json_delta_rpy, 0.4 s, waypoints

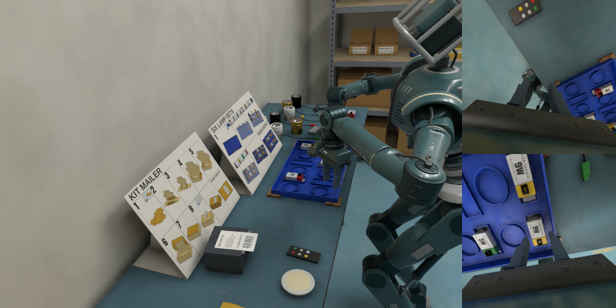R 372 -164 860, 0 0 -100, -1 -100 0, 39. L 310 335 973, 0 0 -100, 70 -71 0, 39. Base. Camera 178 1319 1605, 37 -80 -47, -92 -37 -10

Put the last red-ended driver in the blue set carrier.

{"right": {"position": {"x": -4.4, "y": -55.5, "z": 22.2}, "rotation": {"roll": 0.0, "pitch": -0.1, "yaw": -12.7}, "grip": 0.39}, "left": {"position": {"x": 0.0, "y": -0.1, "z": 0.3}}, "base": {"forward": -0.1, "left": 0.0, "turn_left": 0.0}}
